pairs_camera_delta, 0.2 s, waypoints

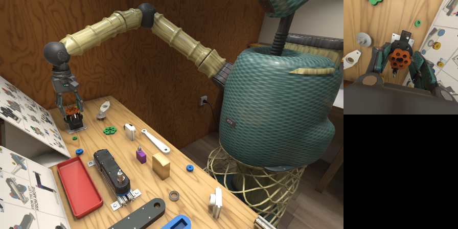R -440 -26 791, -5 86 50, -77 29 -57, 57. Base. Camera 485, 4 -87 -49

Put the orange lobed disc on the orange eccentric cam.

position x=+0 y=+2 z=+1 grip=-10 | base forward=+0 left=+0 turn_left=+0.0
